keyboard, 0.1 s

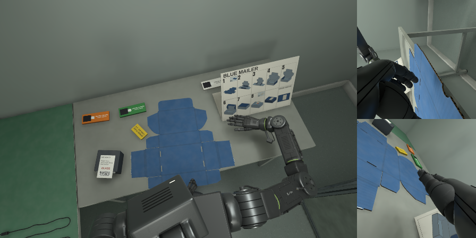R 299 1066 405, -29 95 9, -91 -30 29, 25, tips 47 87 63, 22 120 81, 3 129 85, -15 121 82, -33 101 74. L -2 1103 125, -8 64 76, -99 6 -15, 70, tips 13 2 104, 18 -81 106, 3 -80 105, -10 -81 102, -23 -80 90. Base. Camera 1947, -3 92 40, 100 3 0

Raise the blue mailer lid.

R> a13 f25 w5 q2 x1 L> f7
